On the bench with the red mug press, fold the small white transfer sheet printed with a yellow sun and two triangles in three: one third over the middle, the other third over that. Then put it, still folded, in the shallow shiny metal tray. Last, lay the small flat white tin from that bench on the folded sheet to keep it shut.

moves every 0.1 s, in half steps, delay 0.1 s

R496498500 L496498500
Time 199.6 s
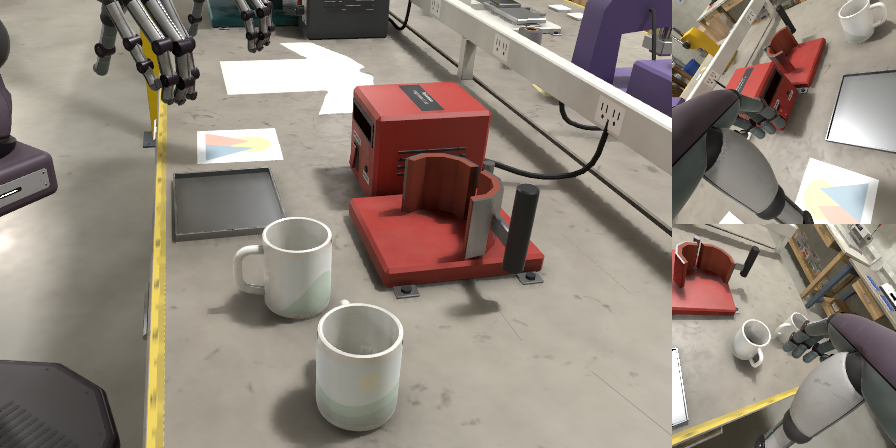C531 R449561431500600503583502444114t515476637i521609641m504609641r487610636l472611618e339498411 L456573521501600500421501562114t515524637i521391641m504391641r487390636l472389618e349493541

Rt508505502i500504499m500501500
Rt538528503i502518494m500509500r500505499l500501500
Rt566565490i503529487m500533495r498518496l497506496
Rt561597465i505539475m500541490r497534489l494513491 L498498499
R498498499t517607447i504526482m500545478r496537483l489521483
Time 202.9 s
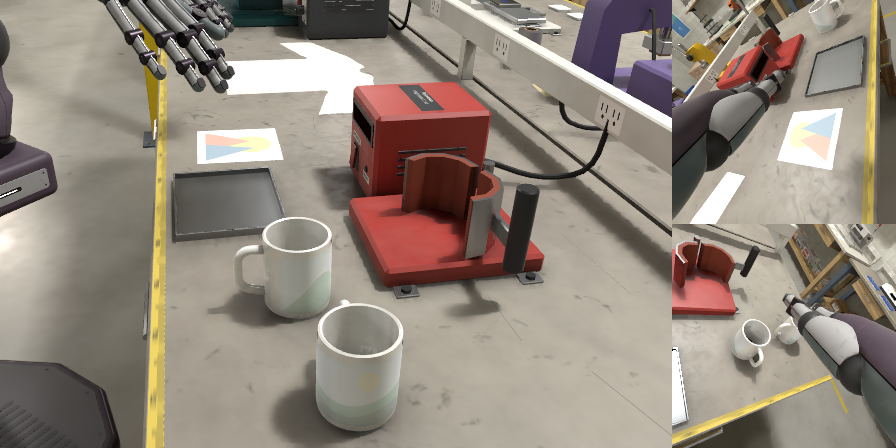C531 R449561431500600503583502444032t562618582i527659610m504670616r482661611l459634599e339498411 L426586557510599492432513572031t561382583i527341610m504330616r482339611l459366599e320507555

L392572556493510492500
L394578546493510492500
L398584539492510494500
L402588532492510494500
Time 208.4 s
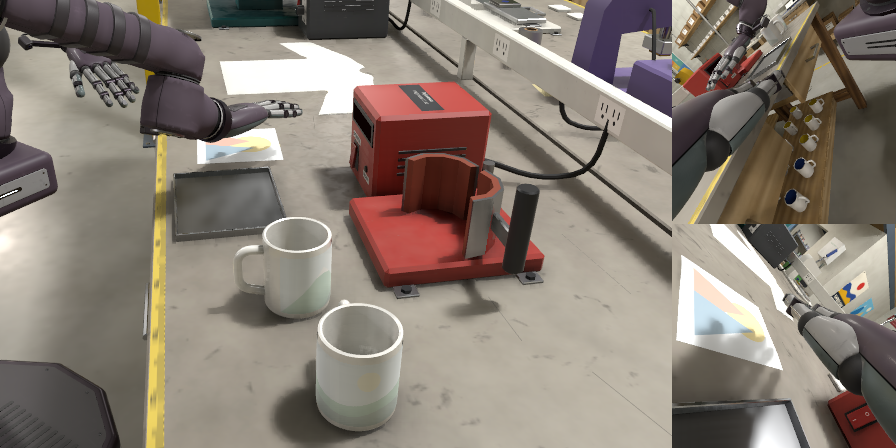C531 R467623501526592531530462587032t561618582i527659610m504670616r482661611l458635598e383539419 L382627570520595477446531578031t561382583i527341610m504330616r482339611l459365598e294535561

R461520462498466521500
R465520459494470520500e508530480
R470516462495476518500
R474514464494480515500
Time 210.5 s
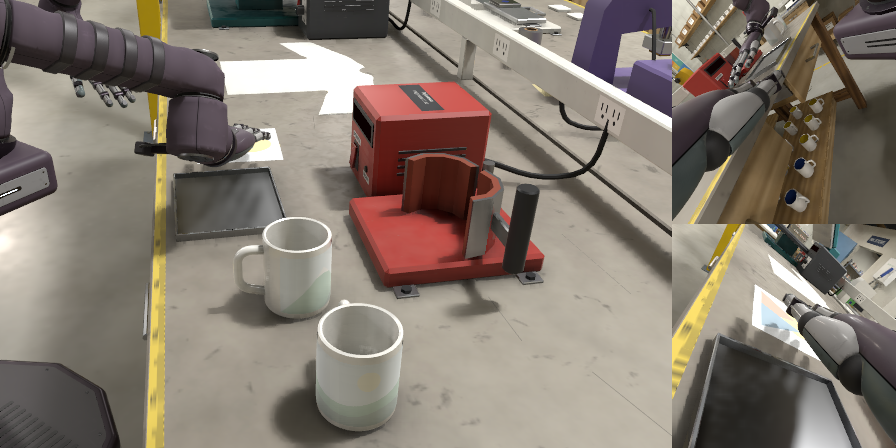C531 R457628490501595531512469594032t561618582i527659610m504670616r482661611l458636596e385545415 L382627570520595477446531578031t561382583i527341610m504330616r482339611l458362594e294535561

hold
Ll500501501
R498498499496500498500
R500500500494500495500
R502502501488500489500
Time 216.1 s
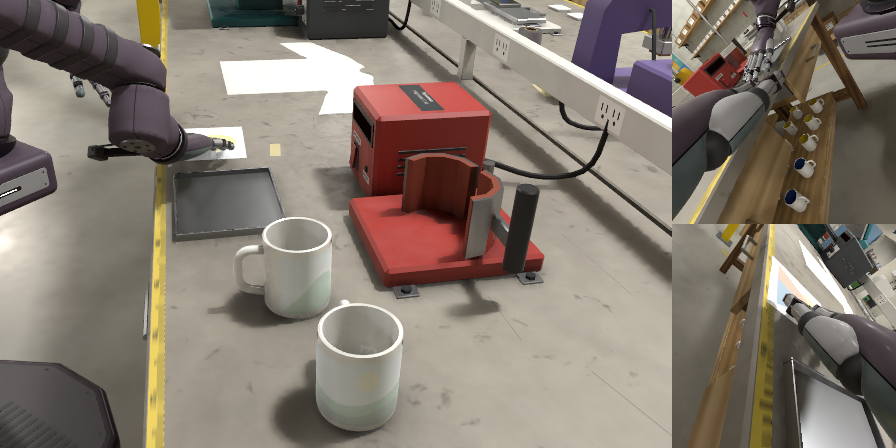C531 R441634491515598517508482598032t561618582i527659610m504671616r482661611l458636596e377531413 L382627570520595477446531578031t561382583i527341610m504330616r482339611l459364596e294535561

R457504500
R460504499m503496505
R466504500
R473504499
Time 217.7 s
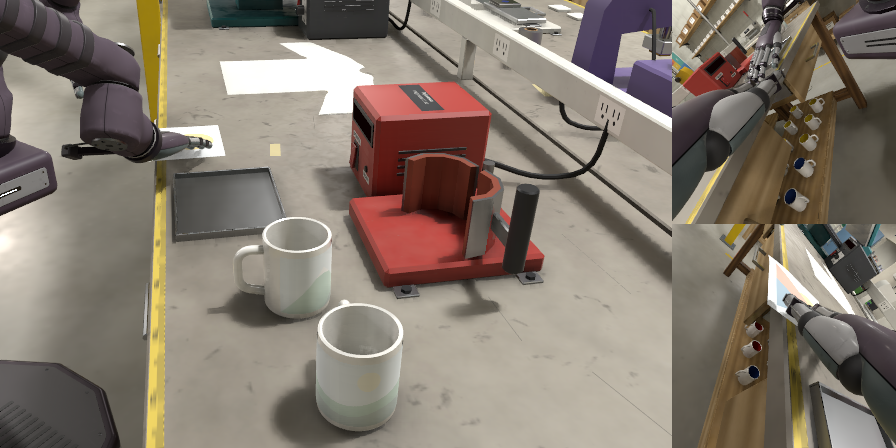C531 R433634492515597517507482598032t561618582i527659610m505671616r482661611l458636596e375528411 L381629570520595477445531577031t561382583i527341610m504330616r482339611l459364596e293535560

L483528476500490500500
L481534472500488500500
L485540468500488500500
L488542467500488500500
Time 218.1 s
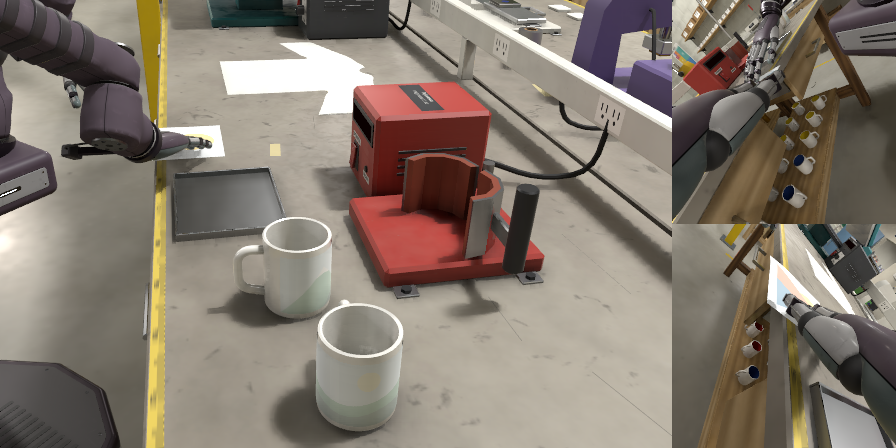C531 R433634492515597517507482598032t561618582i527659610m504671616r482661611l458636596e375528411 L378633566522595478440531574031t561382583i527341610m504330616r482339611l459364596e291536558

L495542466500490500500
L500542466500492500500
L508540463
L516538465e517502524
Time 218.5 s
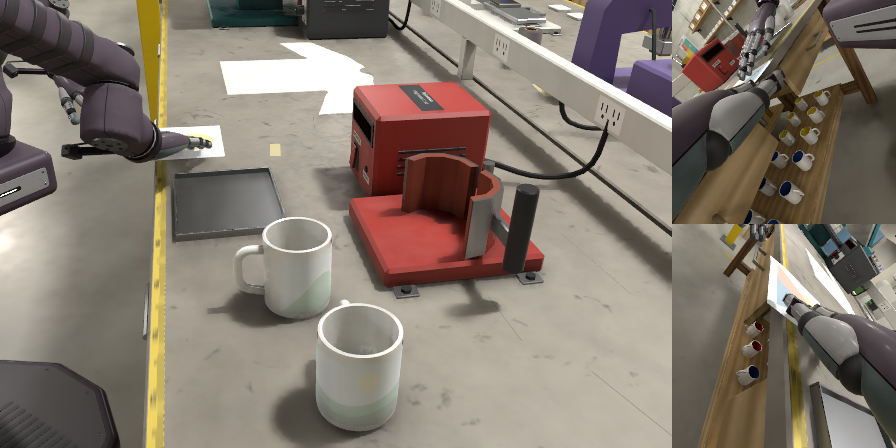C531 R433634492515597517507482598032t561618582i527659610m504671616r482661611l458636596e375528411 L378640561522595479437531571031t561382583i527341610m504330616r482339611l459364596e290538558

L527530467e532492535
Rm501495507 L535522473
L543510478
Rm501494507 L544502485
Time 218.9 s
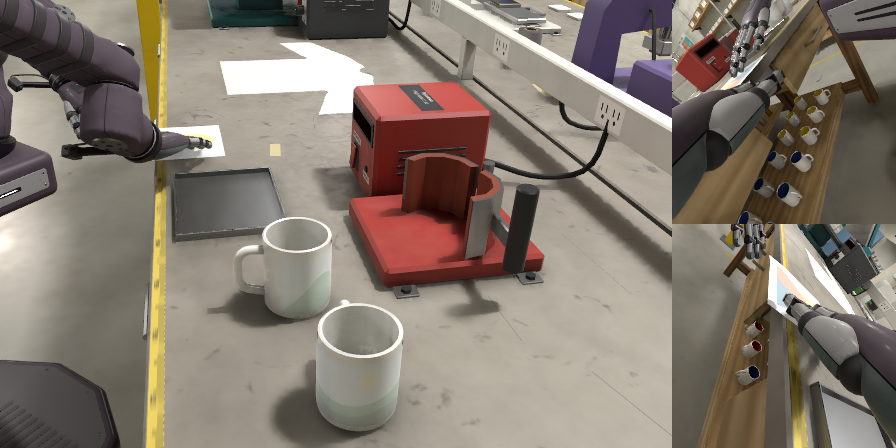C531 R433634492515597517507482598032t561618582i527659610m504672616r482661611l458636596e375528411 L382644557522595479437531571031t561382583i527341610m504330616r482339611l459364596e293537562

L541488490
Ri500499501 L532474494
Rm501494506 L520460497501500498500
L512452499504500497500
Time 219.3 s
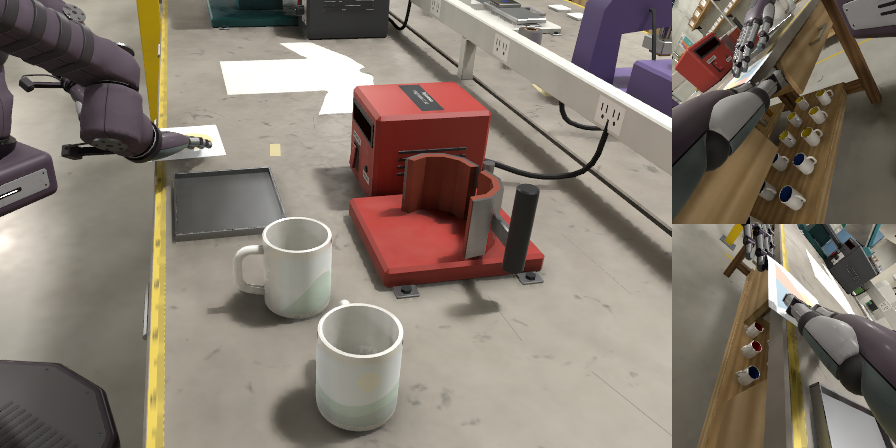C531 R433634492515597517507482598032t561618582i527659610m504671616r482661611l458636596e375529411 L388643556522595479437531571031t561382583i527341610m504330616r482339611l459364596e297537566

Rm501494506 L510456503505502494500
R497502496 L511464508509504491500
L513476509510506489500
R499504497m501493506 L511486510509506491500e495500497
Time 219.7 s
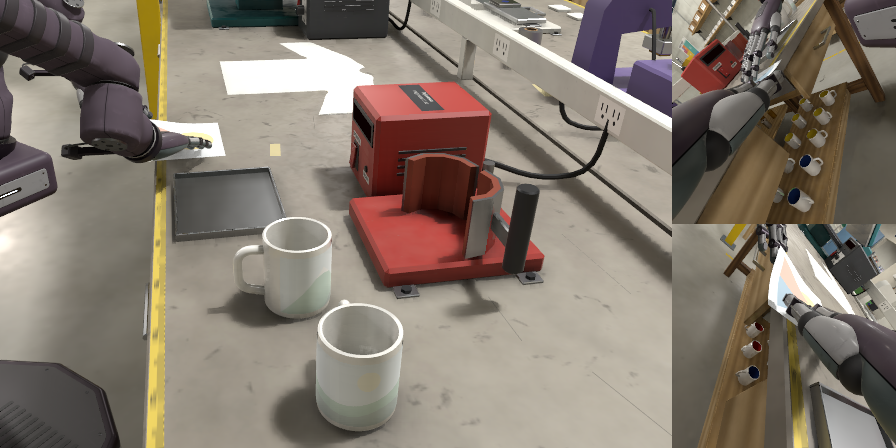C531 R433634492515597517507482598032t561618582i527659610m504671616r482661611l458636596e375528411 L390636557525595481438530573031t561382583i527341610m504330616r482339611l459364596e296534563

R499504497
Ri500500501 L503498504505502496500
hold
Rm502494507 L501498498501500498500
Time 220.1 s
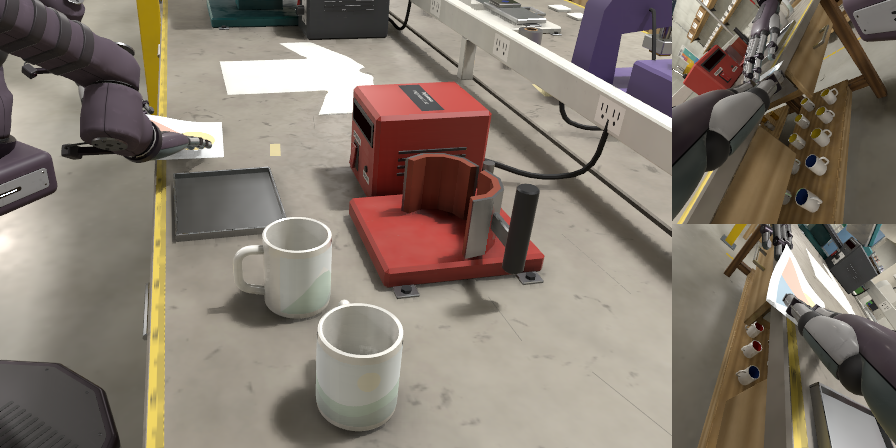C531 R433634492515598517507482598032t561618582i527660610m504670616r482661611l458636596e375528411 L391635558528595484441530575031t561382583i527341610m504330616r482339611l459364596e296534562

Ri500500499
Ri500501498
Ri500500499m502495507
Ri500499501
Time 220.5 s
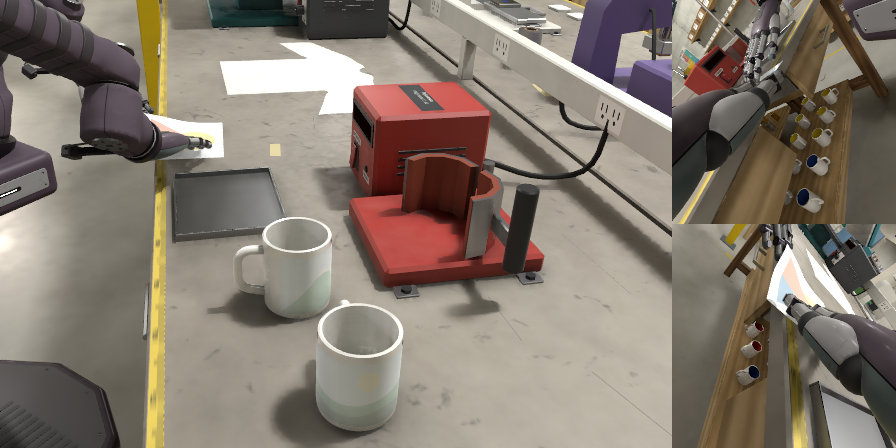C531 R433634491515597517507482598032t561618582i527660609m504670616r482661611l458636596e375528411 L392635558528595484441530575031t561382583i527341610m504330616r482339611l459364596e296534562

hold
hold
L502498501500502500500
L504498505500504500500
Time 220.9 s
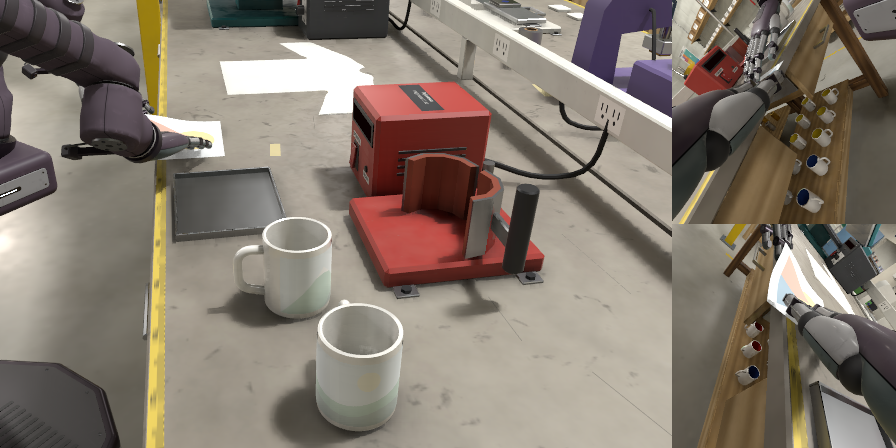C531 R433634491515597517507482598032t561618582i527659610m504671616r482661611l458636596e375528411 L392635558528595484441530575031t561382583i527341610m504330616r482339611l459364596e296534562

L511496508502508501500
Rm501493506 L517496511502510501500
L524494515502514501500
L529494518502516501500
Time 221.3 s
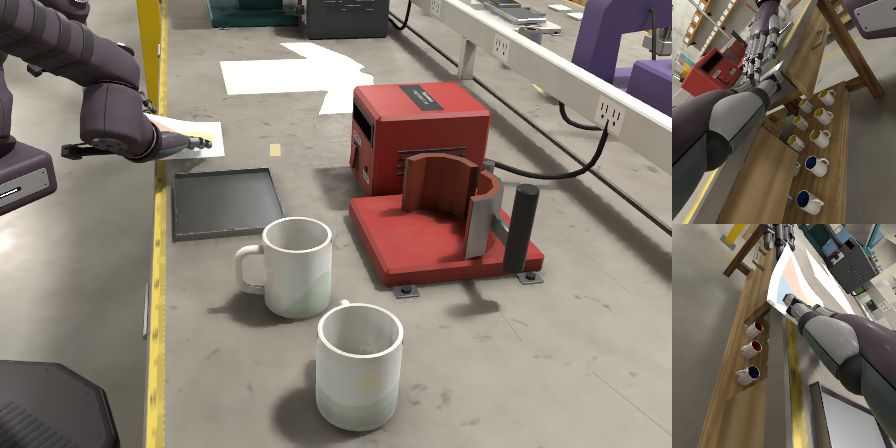C531 R433634492515597517507482598032t561618582i527659610m504670616r482661611l458636596e375528411 L394635559527595483444529578031t561382583i527341610m504330616r482339611l459364596e298534566

L532494521502518501500
Rm502494507 L536496521502520501500
L536496521502520501500
L536498521502520501500
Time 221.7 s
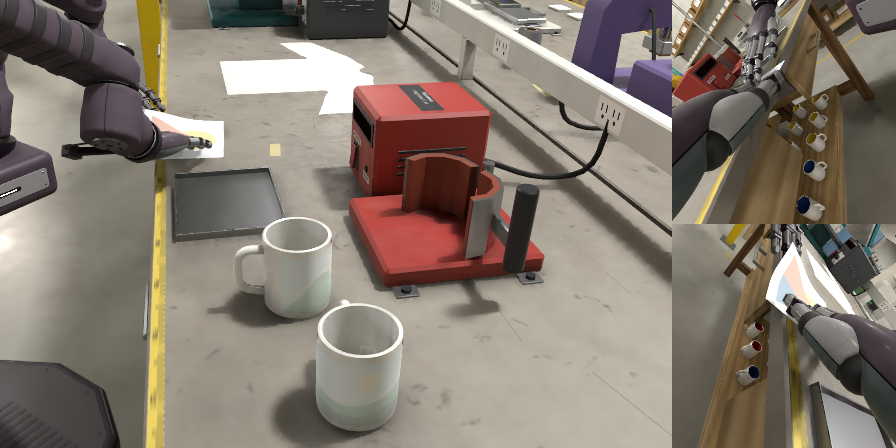C531 R433634492515597517507482598032t561618582i527659610m504671616r482661611l458636596e375528411 L398634562525595482451528583031t561382583i527341610m504330616r482339611l459364596e303535571

L536498521502520501500
L536498521502520501500
L536498521502520501500
L536496521502520501500
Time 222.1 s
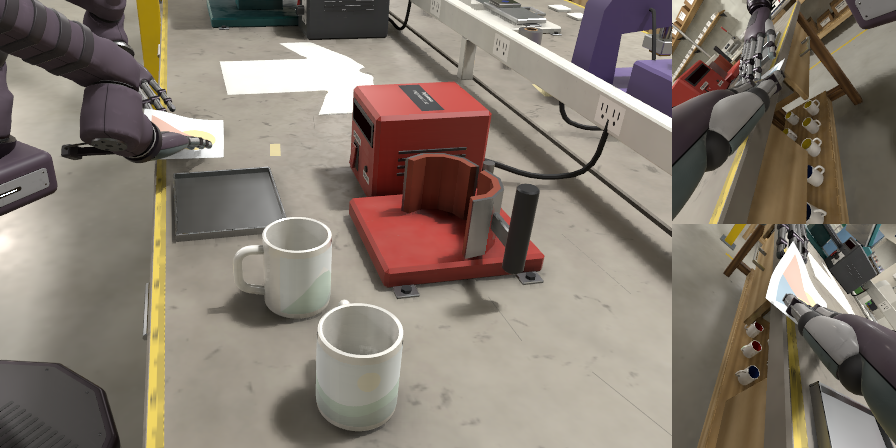C531 R433634492515597517507482598032t561618582i527659610m504671616r482661611l458636596e375528411 L405634566522595480461528588031t561382583i527341610m504330616r482339611l459364596e311538579

L537496520501520503500
L536496517501520503500
L536496517501520503500
L537496515501520503500
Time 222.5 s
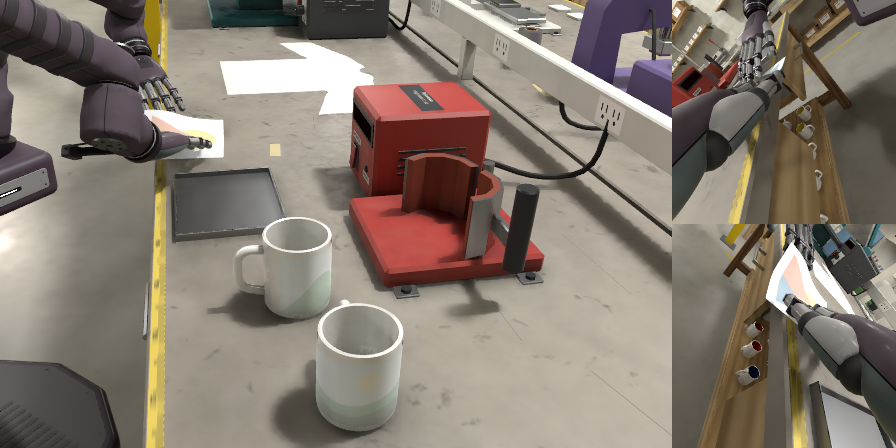C531 R433634492515597517507482598032t561618582i527659610m504671616r482661611l458636596e375528411 L410634569518596478471527592031t561382583i527341610m504330616r482339611l459364596e319540585

L539496516501520503500
L541496517500520504500
L541496517500520504500
L537498515500520504500
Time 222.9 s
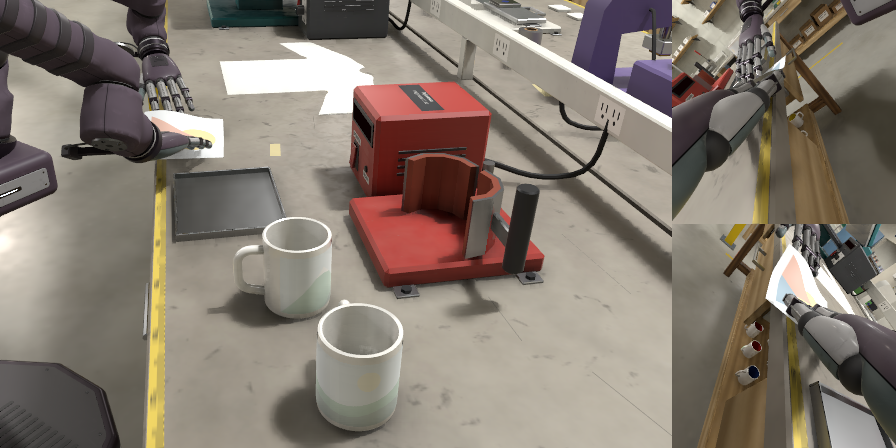C531 R433634492515597517507482598032t561618582i527659610m504671616r482661611l458636596e375528411 L416633572514596476480527594031t561382583i527341610m504330616r482339611l459364596e328543590

L534498513500518504500
L530498511501516503500
L525498509501512503500
L519498508501510503500
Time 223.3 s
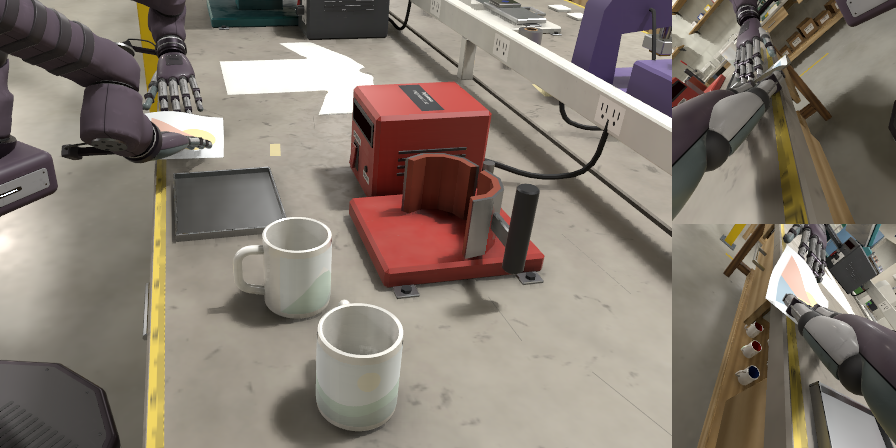C531 R433634492515597517507482598032t561618582i527659610m504671616r482661611l458636596e375528411 L421633574510596475488526596031t561382583i527341610m504330616r482339611l459364596e335545593

hold
L505498503500504500500
hold
hold
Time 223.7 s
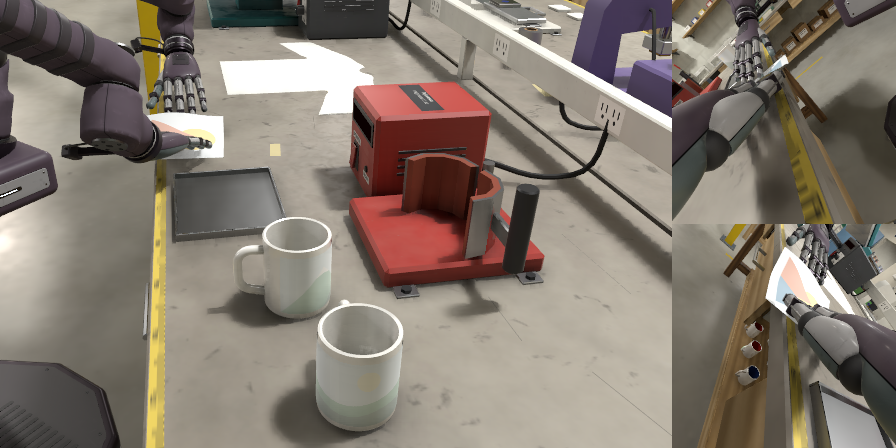C531 R433634492515597517507482598032t561618582i527659610m504671616r482661611l458636596e375528411 L423633574509596474491526596031t561382583i527341610m504330616r482339611l459364596e338546594

hold
Ri500499502r501496504
hold
Rr501496504
Ri499500500r500496503
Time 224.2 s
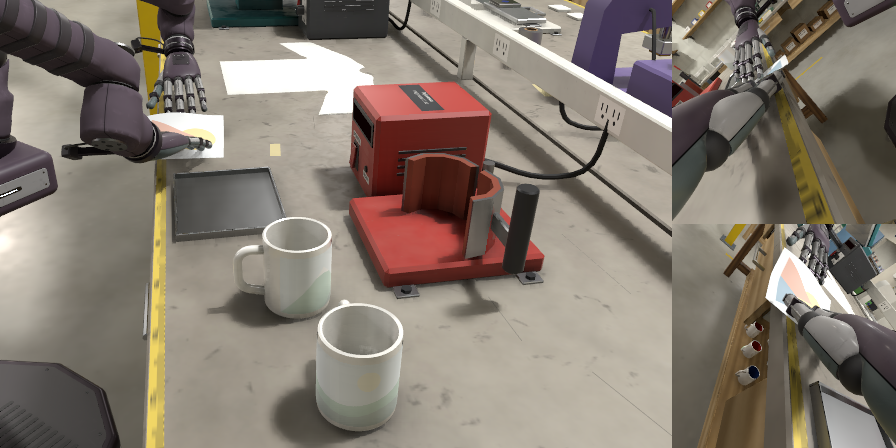C531 R433634492515597517507482598032t561618582i527660610m504671616r483657616l458636596e375528411 L423633574509596474491526596031t561382583i527341610m504330616r482339611l459364596e338546594

Ri500501499
hold
Rr500499501
Ri500501498
hold
Ri500502497
Ri500504495
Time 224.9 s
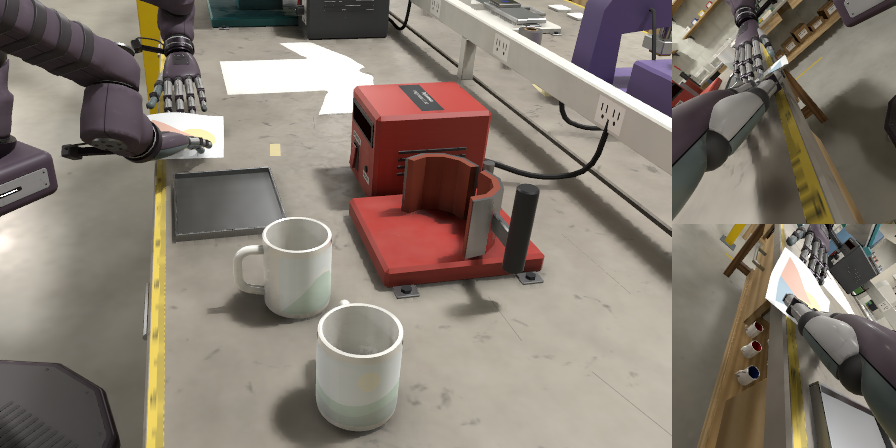C531 R433634492515597517507482598032t561618582i527659610m504670616r483655617l458636596e375528411 L423633574509596474491526596031t561382583i527341610m504330616r482339611l459364596e338546594

hold
Ri500503496
Ri500499500
Ri500497504
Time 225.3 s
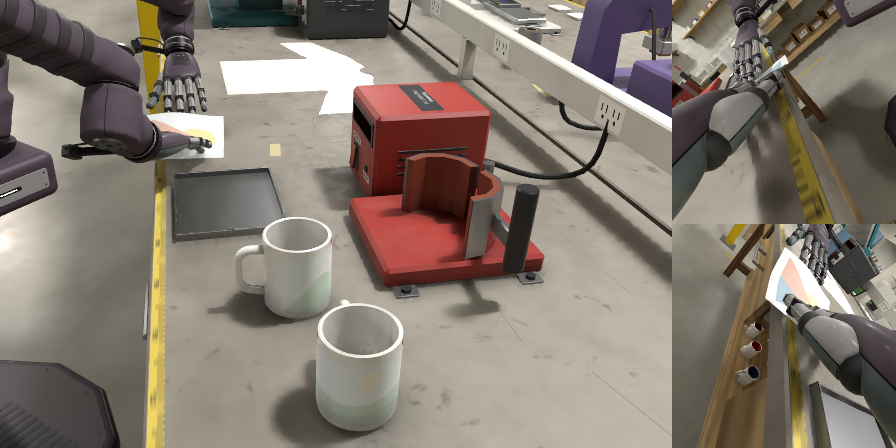C531 R433634492515597517507482598034t561618582i527663606m504670616r483655617l458636596e375528411 L423633574509596474491526596031t561382583i527341610m504330616r482339611l459364596e338546594

Ri500494507
Ri499494507
Ri500498502
Ri500497503
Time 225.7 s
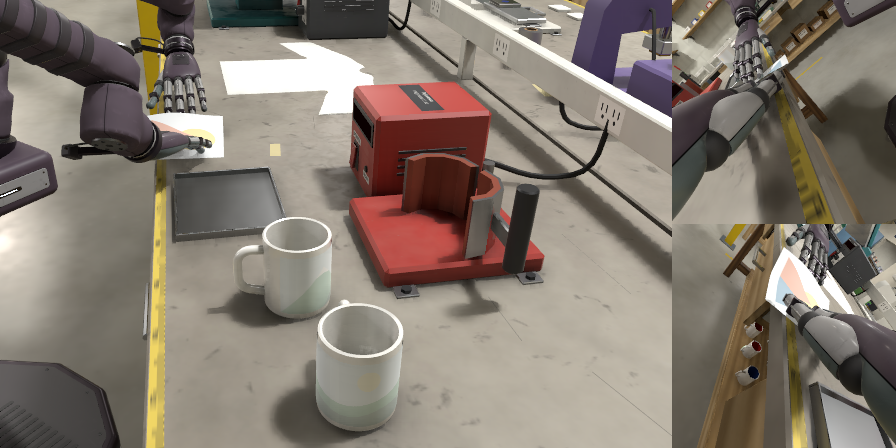C531 R433634492515597517507482598031t561618582i527658611m504670617r483654617l458636596e375528411 L423633574509596474491526596031t561382583i527341610m504330616r482339611l459364596e338546594

hold
hold
Ri500497503
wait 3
L498496499
L499492497502502501500
L497486496
L498480495501504503500
L501472494503504504500
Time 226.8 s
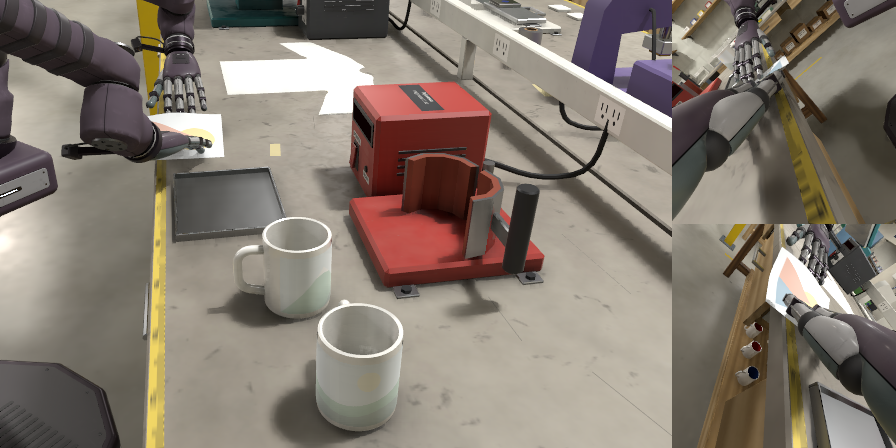C531 R433634492515597517507482598031t561618582i527658611m504670617r483654617l458636596e375528411 L423633574508596475492526596031t561382583i527341610m504330616r482339611l459364596e338546594

L504466493503504504500
L504464488504504505500
L503464486504502505500
L500464482504500505500
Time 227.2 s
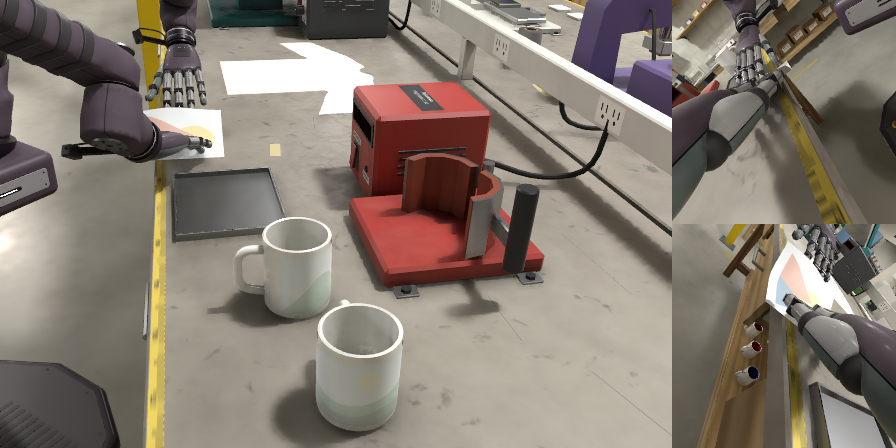C531 R433634492515597517507482598031t561618582i527658611m504670617r483654617l458636596e375528411 L423628573506597476493524597031t561382583i527341610m504330616r482339611l459364596e339542593

L500464482507500504500
L501468480507500504500
L501470480508500502500e508462481
L503472477506500501500
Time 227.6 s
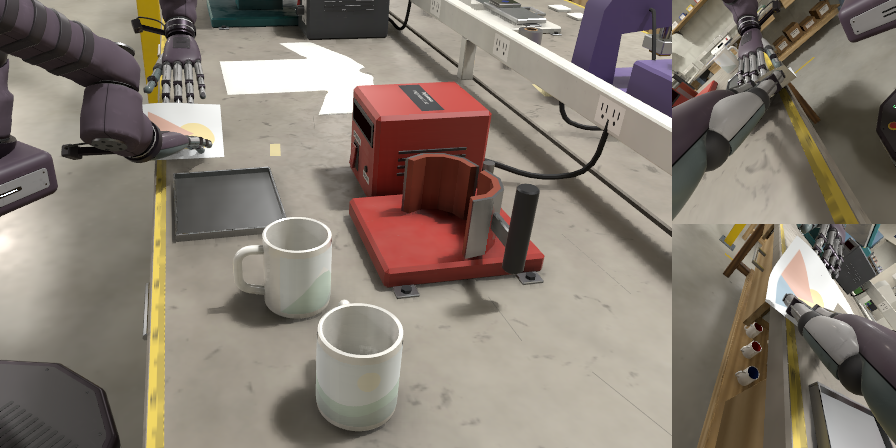C531 R433634492515597517507482598031t561618582i527658611m504670617r483654617l458636596e375528411 L423623571504598480493521598031t561382583i527341610m504330616r482339611l459364596e340536590

L504472475506500501500
L504474471508500502500
L504476471508500502500
L505478469509500500500
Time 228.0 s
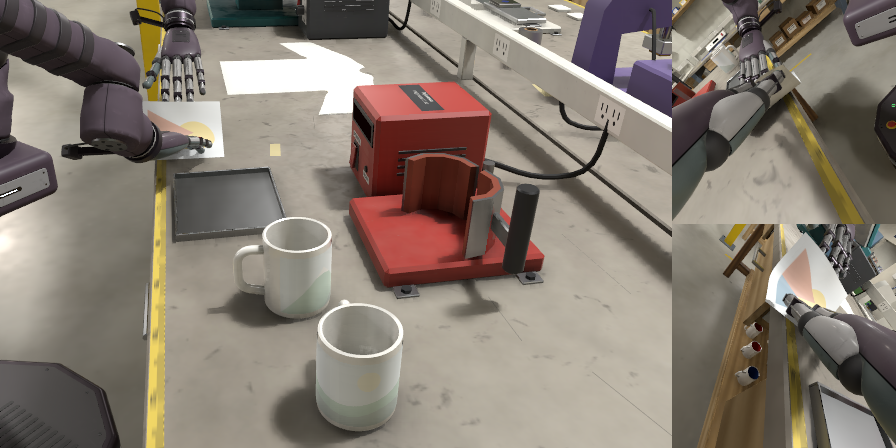C531 R433634492515597517507482598031t561618582i527658611m504670617r483654617l458636596e375528411 L424619567503599483493517598031t561382583i527341610m504330616r482339611l459364596e341530587

L506482467509500500500
L504486466509500500500
L502490470
L501494476506500501500
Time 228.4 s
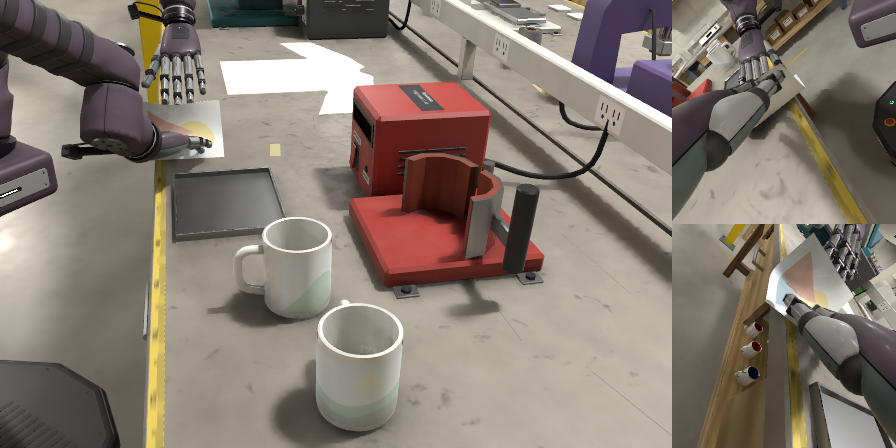C531 R433634492515597517507482598031t561618582i527658611m504670617r483654617l458636596e375528411 L425616563502599488493512599031t561382583i527341610m504330616r482339611l459364596e341526584

L500496482
hold
hold
L499498497
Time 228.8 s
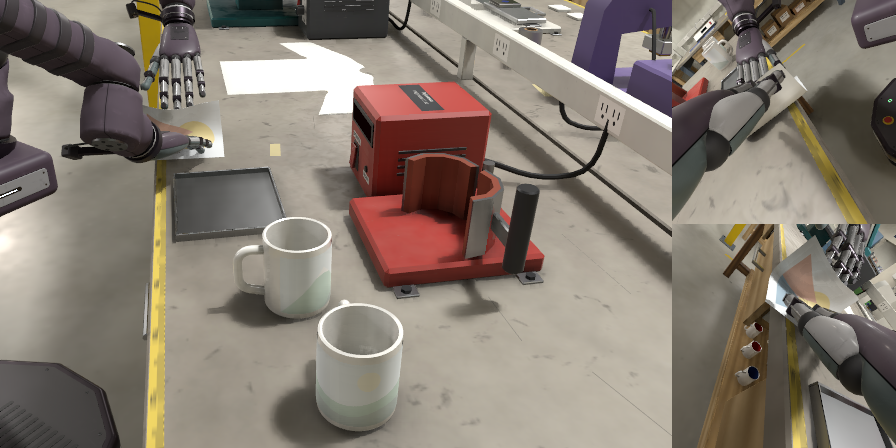C531 R433634492515597517507482598031t561618582i527658611m505670617r483654617l458636596e375528411 L425616560502600490493510599031t561382583i527341610m504330616r482339611l459364596e342524583

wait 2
L499498497
L498500495502500501500
L501502489
L501506485
L502510483503500499500
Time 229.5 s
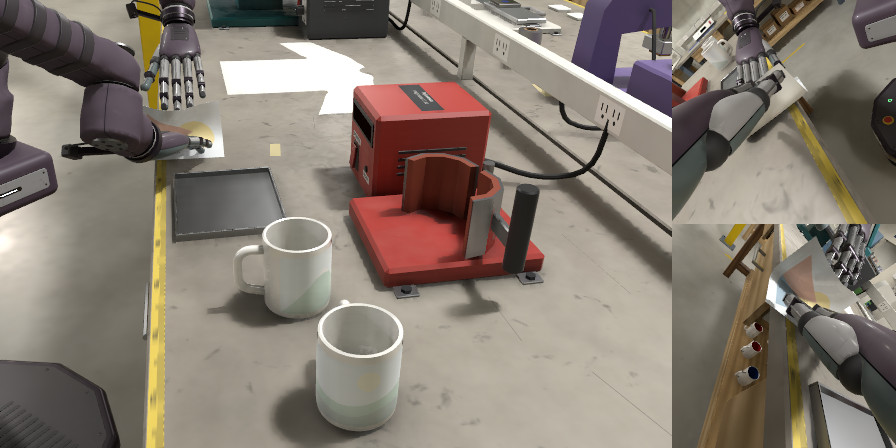C531 R433634492515597517507482598031t561618582i527658611m504670617r483654617l458636596e375528411 L426616559502600491492509599031t561382583i527341610m504330616r482339611l459364596e343524583

L499514484
L498518486503500499500
L499522488
L499524493
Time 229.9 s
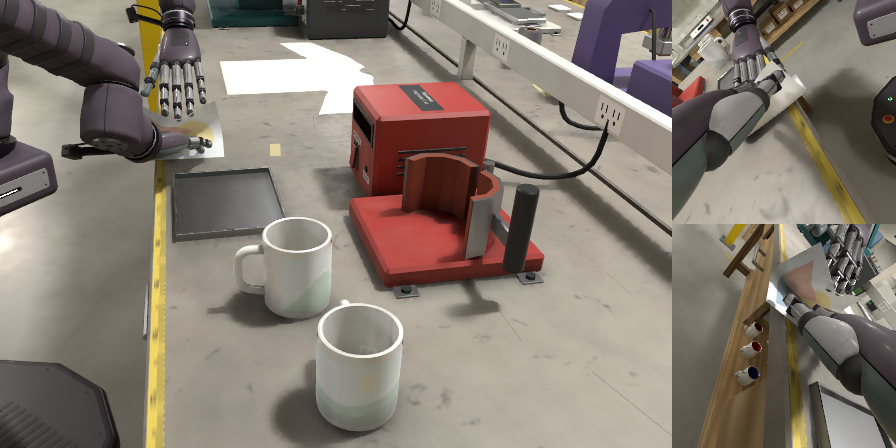C531 R433634492515597517507482598031t561618582i527658611m504670617r483654617l458636596e375528411 L426618557502600492492508599031t561382583i527341610m504330616r482339611l459364596e344524583

L498524495500500500500
L498522499
L496518503498500499500
L497516505m501499500
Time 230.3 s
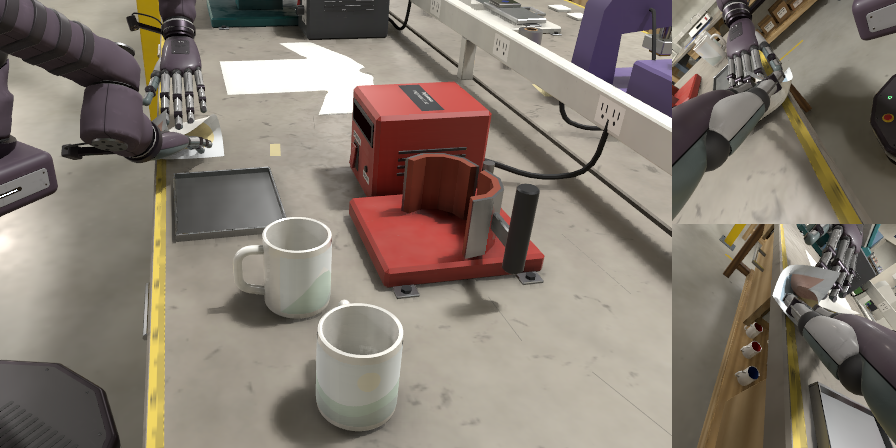C531 R433634492515597517507482598031t561618582i527658611m505670617r483654617l458636596e375528411 L426622556502600492492508599031t561382583i527341610m503330616r482338610l459364596e345524584

L496512507498500499500m502500501
Lr500504504
Lm503503503r500505505
Lr500505506
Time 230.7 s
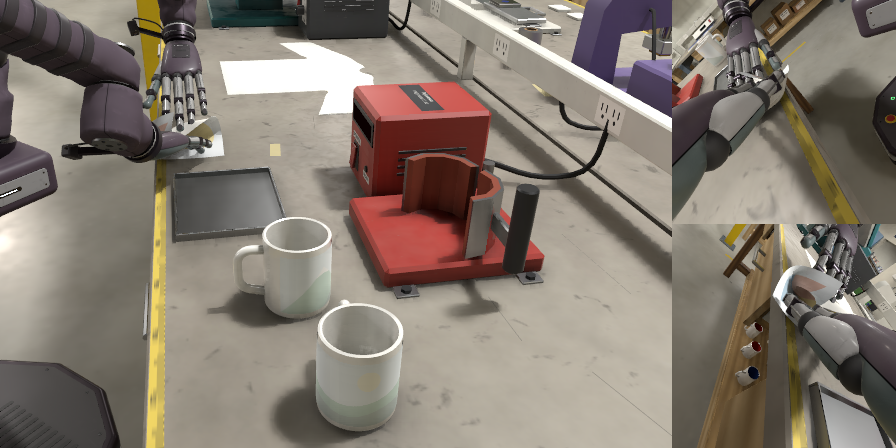C531 R433634492515597517507482598031t561618582i527658611m505670617r483654617l458636596e375528411 L426624557502599490492511599033t561382583i527341610m502327614r482336608l459364596e345527586

Lm504503504r500505506
Lr499505506
Lm504503504r499506506
Lm504504504r499506506
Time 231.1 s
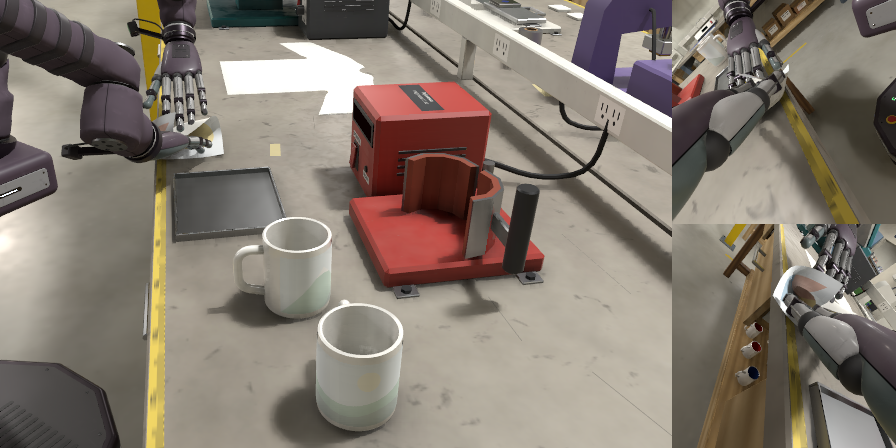C531 R433634492515597517507482598031t561618582i527658611m505670617r483654617l458636596e375528411 L426624557503599489492511599032t561382583i526341610m503328615r482337609l459364596e345527586

Li501499500m505504504r499505506
hold
hold
Li501500499
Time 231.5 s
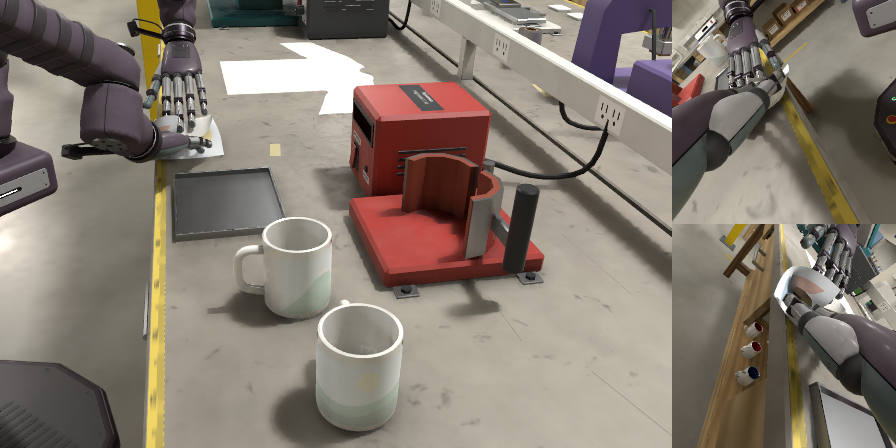C531 R433634492515597517507482598031t561618582i527658611m505670617r483654617l458636596e375528411 L426624557502599489492511599032t561382583i527340610m505331618r482340612l459364596e345527586

Li501500500m503501501r498503503
Li501500499
L498496499m503501500r498502502
L499492497504502502500
